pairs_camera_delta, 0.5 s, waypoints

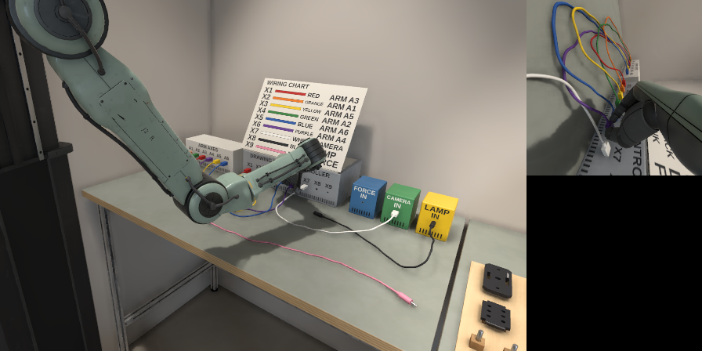R 98 27 1148, 33 47 82, -82 -29 50, 4, tips 20 40 149, 21 71 150, 8 54 76, -14 52 68. Base. Camera 493, 4 -93 -36

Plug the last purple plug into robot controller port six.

position x=+2 y=-2 z=+3 rotation rx=+0.1 ry=-0.1 rz=+0.0 grip=-4 thumb thumb_x=+2 thumb_y=+11 thumb_z=-3 index index_x=+2 index_y=-11 index_z=-4 middle middle_x=+0 middle_y=+0 middle_z=+0 ring ring_x=+0 ring_y=+0 ring_z=+0 | base forward=+0 left=+0 turn_left=+0.0
